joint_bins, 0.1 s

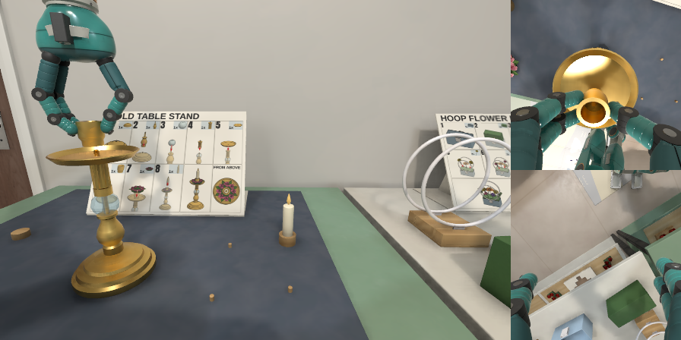R joints 108 83 -85 104 112 -93 -46, 424 -302 313, 0 0 -100, 0 100 0, 126, tips 0 -75 146, 12 74 147, -12 74 147. L joints 82 102 -67 107 106 -91 157, 370 442 265, 0 1 -100, 66 -75 -1, 24, tips 0 20 144, 12 -21 146, -12 -21 146. Torso joints 488. Base. Camera 188 49 294, 82 50 -26, 52 -85 0

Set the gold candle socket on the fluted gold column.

128 128 128 128 128 128 128 255 128 128 128 128 128 128 128 128 128 127 128 128 128 127 129 128 19 128 128 128 128 128 128 128 128 128 128 128 128 128
